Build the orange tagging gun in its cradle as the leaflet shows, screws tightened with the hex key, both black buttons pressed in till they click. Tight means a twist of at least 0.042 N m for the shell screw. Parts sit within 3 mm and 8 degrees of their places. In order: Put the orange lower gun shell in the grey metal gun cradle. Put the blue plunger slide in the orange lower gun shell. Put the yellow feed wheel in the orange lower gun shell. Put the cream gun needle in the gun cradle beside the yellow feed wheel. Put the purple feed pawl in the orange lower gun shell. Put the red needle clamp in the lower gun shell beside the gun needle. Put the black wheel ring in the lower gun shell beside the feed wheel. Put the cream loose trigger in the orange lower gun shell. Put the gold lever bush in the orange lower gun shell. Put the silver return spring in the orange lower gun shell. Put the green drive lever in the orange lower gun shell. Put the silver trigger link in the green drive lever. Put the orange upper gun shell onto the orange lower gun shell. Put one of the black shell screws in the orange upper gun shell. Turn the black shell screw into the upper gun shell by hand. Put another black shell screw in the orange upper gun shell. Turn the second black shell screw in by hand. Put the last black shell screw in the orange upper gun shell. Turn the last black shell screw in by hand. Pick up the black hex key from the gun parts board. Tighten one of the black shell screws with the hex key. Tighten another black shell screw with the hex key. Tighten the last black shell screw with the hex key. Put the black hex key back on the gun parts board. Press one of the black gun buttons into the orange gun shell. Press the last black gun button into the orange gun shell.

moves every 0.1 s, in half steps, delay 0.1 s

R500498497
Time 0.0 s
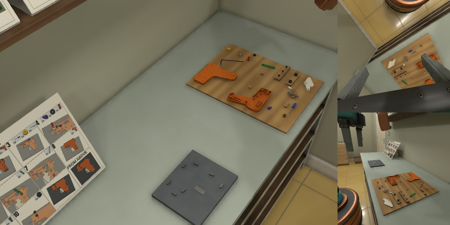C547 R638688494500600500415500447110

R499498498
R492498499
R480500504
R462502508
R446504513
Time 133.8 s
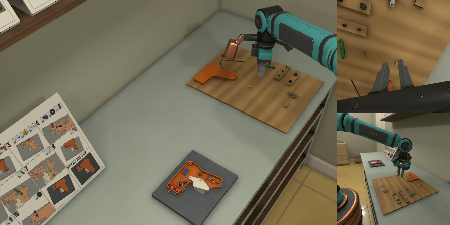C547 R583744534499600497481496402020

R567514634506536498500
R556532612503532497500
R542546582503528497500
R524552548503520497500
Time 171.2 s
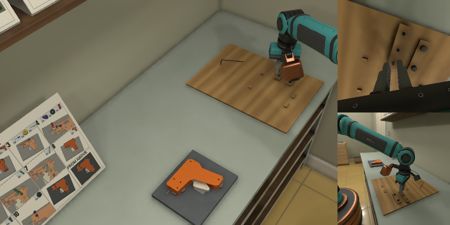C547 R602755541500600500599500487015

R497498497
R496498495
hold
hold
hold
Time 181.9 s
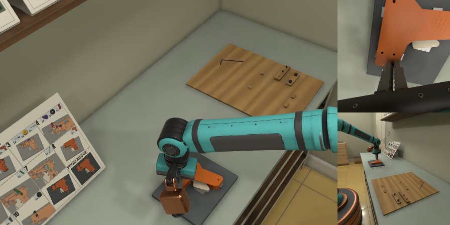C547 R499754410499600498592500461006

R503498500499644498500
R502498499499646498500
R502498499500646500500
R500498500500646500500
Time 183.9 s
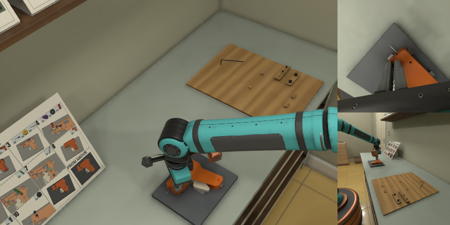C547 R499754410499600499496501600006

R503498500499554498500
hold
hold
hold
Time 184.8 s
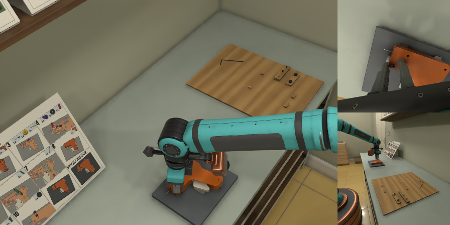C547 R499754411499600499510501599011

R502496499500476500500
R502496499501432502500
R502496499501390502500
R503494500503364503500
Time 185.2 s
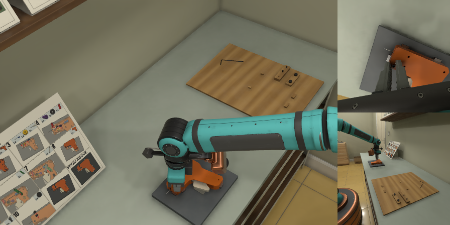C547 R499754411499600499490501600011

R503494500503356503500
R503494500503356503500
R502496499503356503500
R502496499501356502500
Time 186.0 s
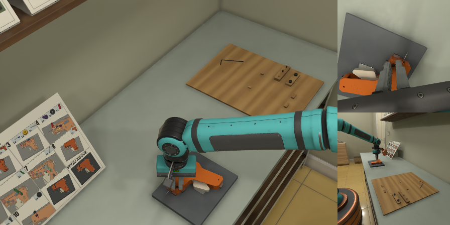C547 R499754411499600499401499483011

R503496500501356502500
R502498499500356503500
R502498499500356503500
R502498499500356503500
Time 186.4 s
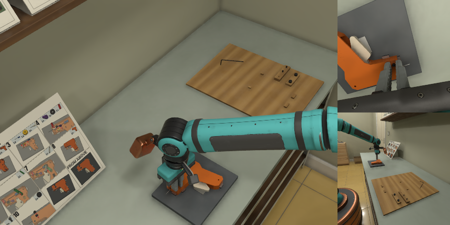C547 R499754411500600499446499416011

R503496500501356504500
R503496500503356503500
R503496500501356502500
R503498500501356502500
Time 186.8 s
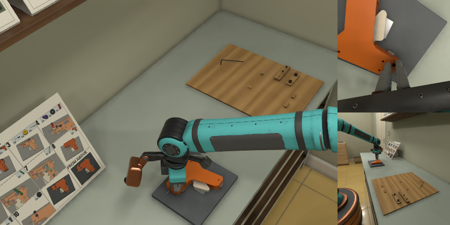C547 R499753411499600499526500403011

R503498500501356502500
R503498500501356502500
R503496497501356502500
R502498499501356502500
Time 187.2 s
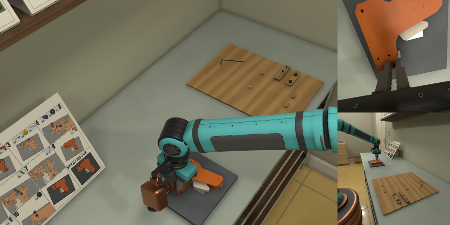C547 R499754411499600499589501454011

R502498499501356502500
R503498500501372502496
R503496500500414500500
hold
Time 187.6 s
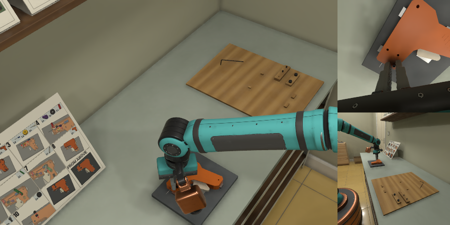C547 R499754411498600499595502531006

hold
R502498499502516499500
R502498499502560499500
R502498499499604498500
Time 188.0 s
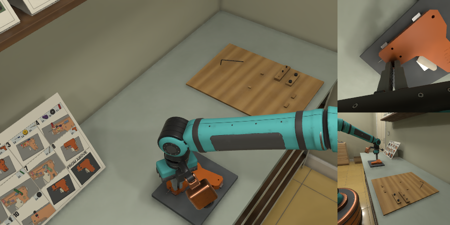C547 R499754411499600499593501537006

R503498500499634498500
R503498500497642500500
R503498500500644500500
R503498500500644500500
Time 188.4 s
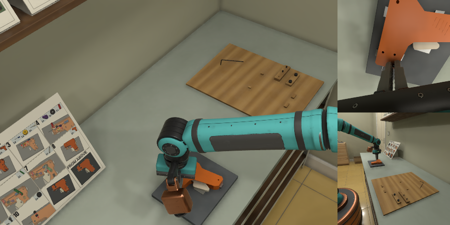C547 R499754410500600498590500456006

R502498499500644500500
R502498499499644498500
R502498499500644500500
R500498500500644500500
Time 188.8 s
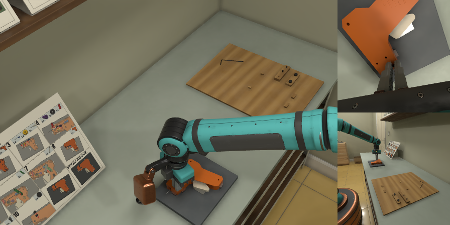C547 R499754410500600498538499407006

R501498502500644500500
R501498502500644500500
R501498502499644498500
R501498502499644498500
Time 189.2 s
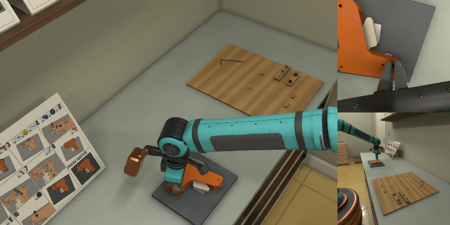C547 R499754410499600498457498410006

R501498502499644498500
R501498502500644497500
R501498502500644497500
R502498499500644497500
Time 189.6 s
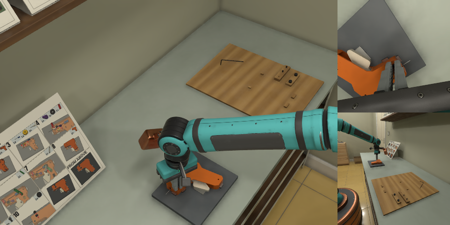C547 R499754410499600498404498471006

R502498499500644497500
R503498500500644497500
R503498500500644497500
R503498500499644498500
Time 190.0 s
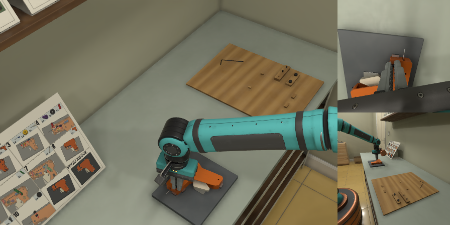C547 R499754410499600499414499551006

R503498500497644497500
R503498500497644497500
R503498500497634497500
R503496500499594498500
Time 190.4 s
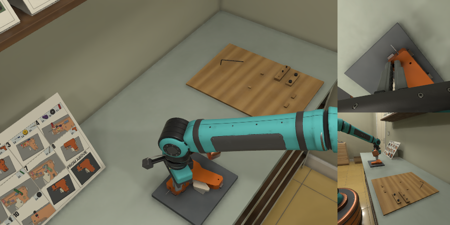C547 R499754410499600499479501598006

hold
hold
hold
hold
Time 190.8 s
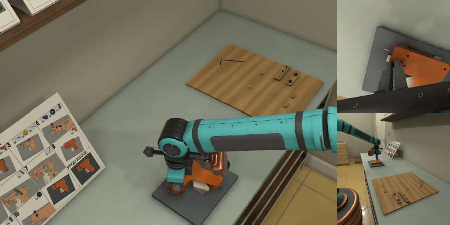C547 R499754410499600499510502599006

R502498499500500500515
R502498499500500500505
R502498499500490500500
R503498500501450502500
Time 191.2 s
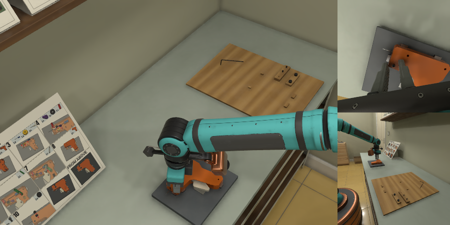C547 R499754410499600498510502599011

R503496500501406502500
R503496500501372502500
R502496499501358502500
R502498499503356503500
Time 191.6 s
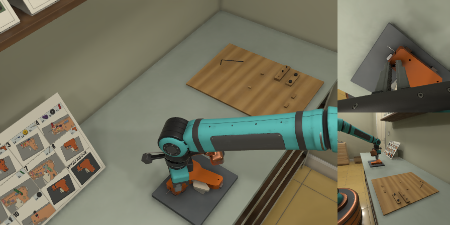C547 R499754411499600498460501592011

R502498499503356503500
R503498500503356503500
R503496500503356503500
R503496500503356503500
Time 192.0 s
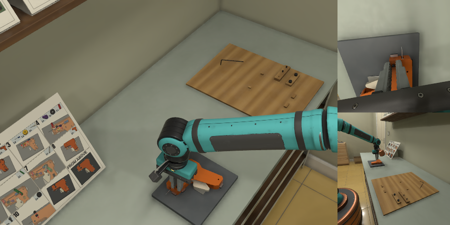C547 R499754411499600498405500532011

R502496499503356503500
R502498499503356503500
R502498499501356502500
R503498500500356503500
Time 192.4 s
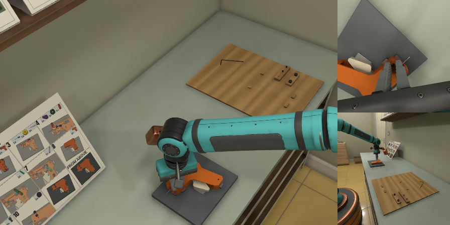C547 R499754410499600499412499452011

R503496500500356503500
R503496500500356503500
R503496500503356503500
R503498500503356503500
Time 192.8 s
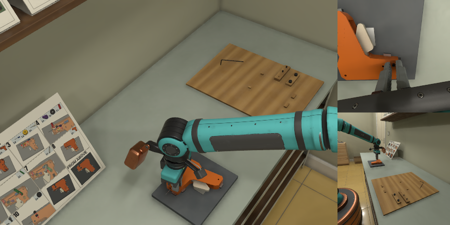C547 R499754411499600499477499403011

R503498500501356502500
R503498500501356502500
R502498499501354502500
R502496499501356502500
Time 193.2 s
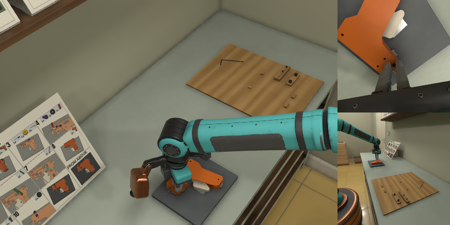C547 R499754411499600499556500417011

R503496497501356502500
R503496500500356500500
R503498500500356500500
R503498500501360502496
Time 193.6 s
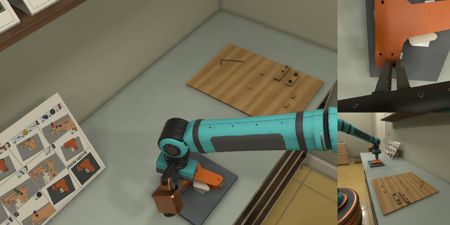C547 R499754411499600499600501496011

R502498499501398502500
R502496499501442502500
hold
R502498499500502500500
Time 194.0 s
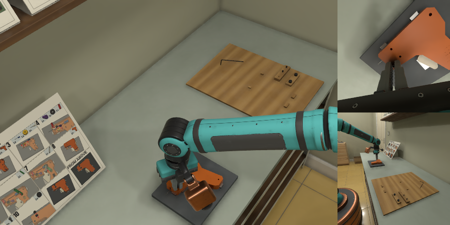C547 R499754411498600499592502540006

R503498500499542498497
R503498500499588498500
R503498500499624498500
R503498500499640498506
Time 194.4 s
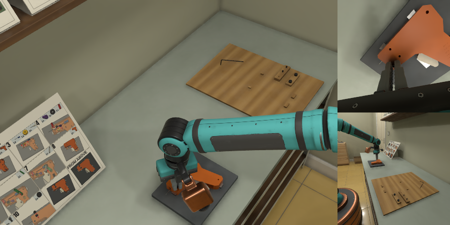C547 R499754411499600499599501514006

R502498499499644498500
R502498499499644498500
R502498499499644498500
R502498499500644500500
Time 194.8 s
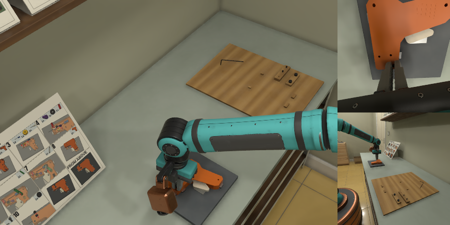C547 R499754410500600499577499437006

R503498500500644500500
R501498502500644500500
R501498502500644500500
R501498502500644500500
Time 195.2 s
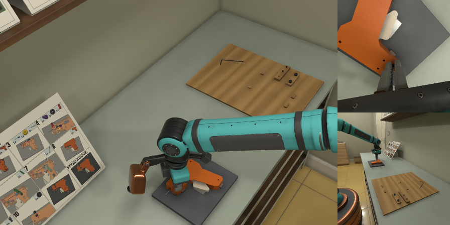C547 R499754410500600498495498400006

R500498500500644500500
R500498500502644499500
R501498502500644497500
R501498502500644497500
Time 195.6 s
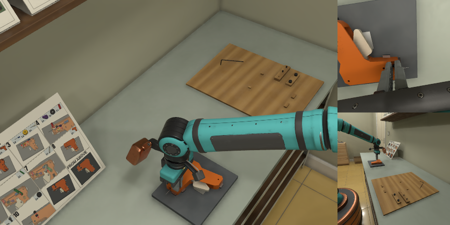C547 R499754410499600498430498429006

R501498502499644498500
R501498502502644499500
R501498502500644497500
R501498502500644497500
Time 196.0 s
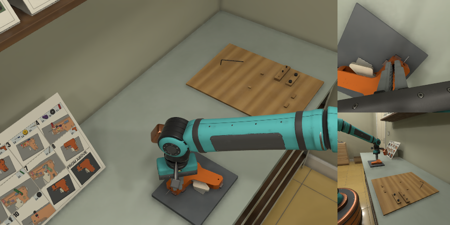C547 R499754410499600498400499503006

R501498502499644498500
R503498500500644497500
R503498500500644497500
R503498500497644497500
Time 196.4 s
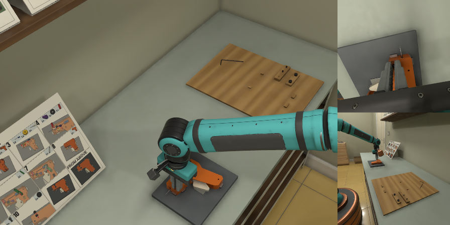C547 R499754410499600499443500582006

R503498500497644497500
R503498500499612498500
R503498500499566498500
hold
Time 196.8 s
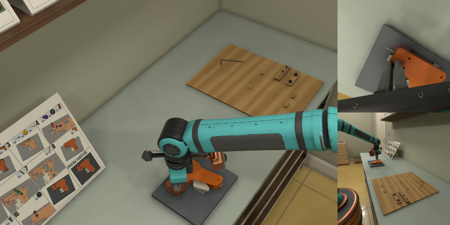C547 R499754410499600499505501600006

hold
hold
R503498500500500500514
R503498500500500500505
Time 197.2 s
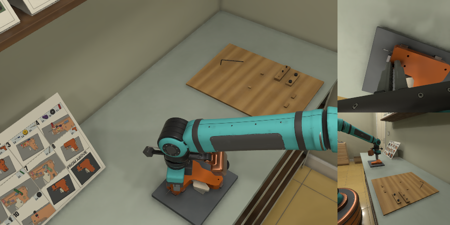C547 R499754410499600498510502599007

hold
R502496499501468502500
R502496499501422502500
R502496499501380502500
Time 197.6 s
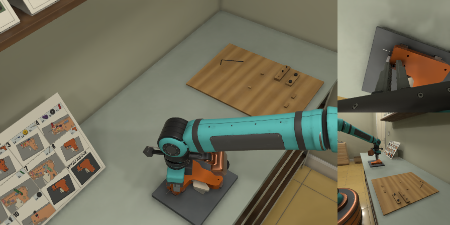C547 R499754411499600499503502600011

R503496500501362502500
R503496500503356503500
R503496500503356503500
R503498497503356503500
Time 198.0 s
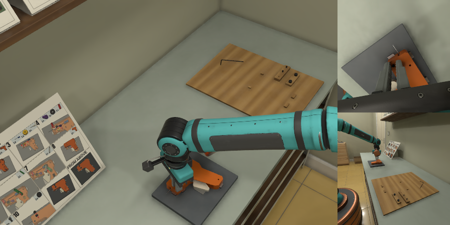C547 R499754411499600498432501573011

R502498499503356503500
R502498499503356503500
R503496500503356503500
R503496500503356503500
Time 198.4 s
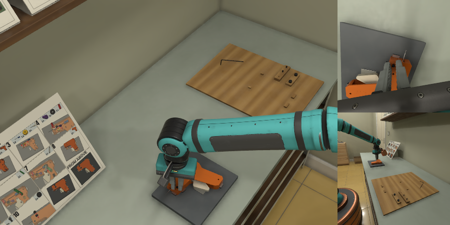C547 R499754411499600499400499499011

R503496500501356502500
R503498500501356502500
R503498500500356503500
R502498499500356503500
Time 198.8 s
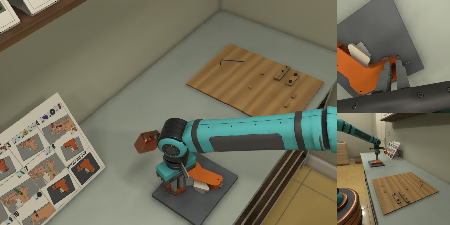C547 R499754411500600499433499426011

R502496499500356503500
R502496499503356503500
R503498500503356503500
R504498499500356503500
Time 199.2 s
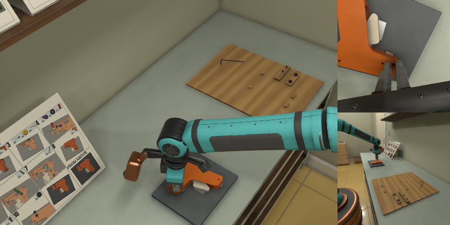C547 R499754410499600499510499400011

R503498500501356502500
R503498500501356502500
R503496500501354502500
R502496499501354502500
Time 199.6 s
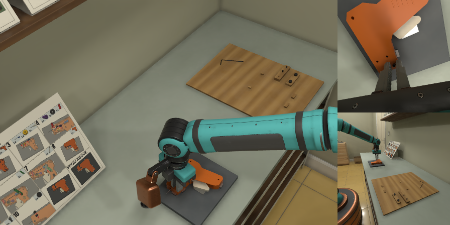C547 R499754411499600499580501440011

R502496499501356502500
R502498499501356502500
R503498500501382502496
R503498500502424499500
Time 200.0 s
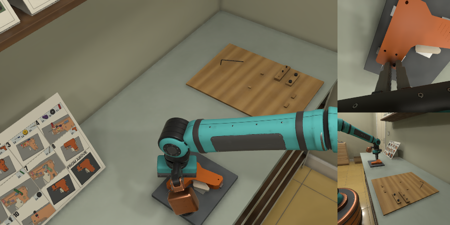C547 R499754410498600499598502519009

R503498500502468499497
hold
R502498499500524500500
R502498499499570498507
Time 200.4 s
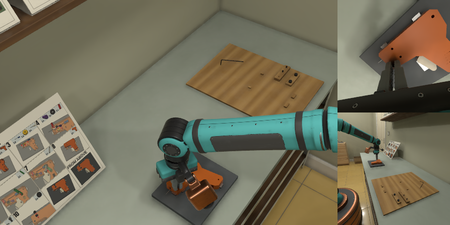C547 R499754411499600499591501541006

R502498499499612498500
R502498499499636498500
R503498500498642501500
R503498500498644501500
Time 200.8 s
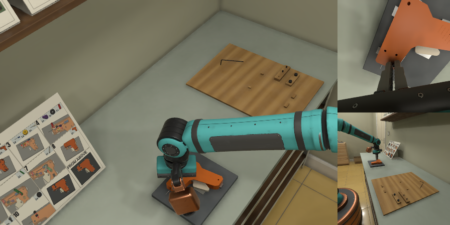C547 R499754410500600499598500481006

R503498500498644501500
R503498500499644498500
R502498499499644498500
R502498499499644498500
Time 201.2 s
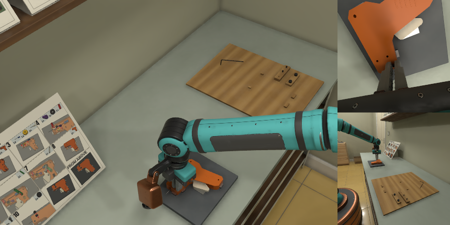C547 R499754410499600498553499415006

R500498500500644500500
R500498500500644500500
R501498502500644500500
R501498502499644498500
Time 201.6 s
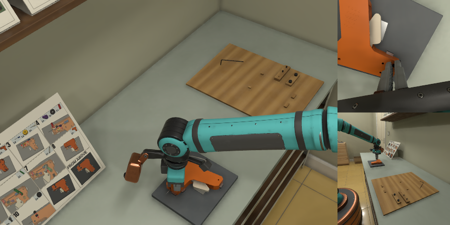C547 R499754410499600498473498404006

R501498502500644497500
R501498502500644497500
R500498500500644497500
R500498500502644499500
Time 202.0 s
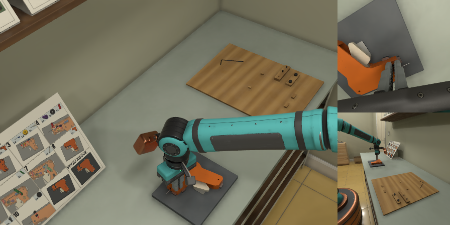C547 R499754411499600498411498455006

R502498499499644498500
R502498499499644498500
R503498500499644498500
R503498500499644498500
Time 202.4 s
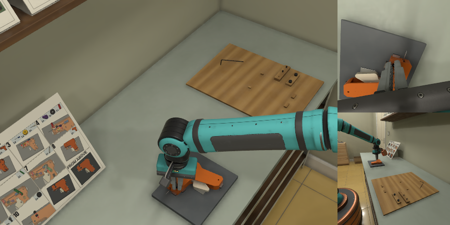C547 R499754411499600498407499536006

R502498499499644498500
R502498499497644497500
R502498499497644497500
R500498500497628497500
